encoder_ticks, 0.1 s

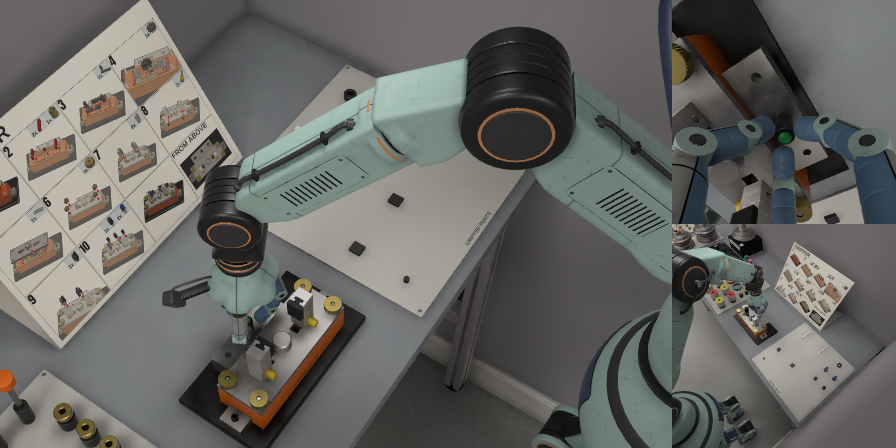R joints -27 37 88 -5 48 91, 489 253 70, 1 0 -100, 49 -87 1, 18, tips 0 -17 146, 15 9 146, -15 8 147. Torso joints 287. Base. Camera 47 704 1153, 32 -49 -81, -83 -56 0
1741,2469,3055,1991,2589,3083,18,0,-17,146,15,9,146,-15,8,147,287,0,0,2048

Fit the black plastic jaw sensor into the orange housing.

1742,2464,3044,1998,2610,3077,19,0,-18,146,14,9,146,-16,9,147,287,0,0,2048
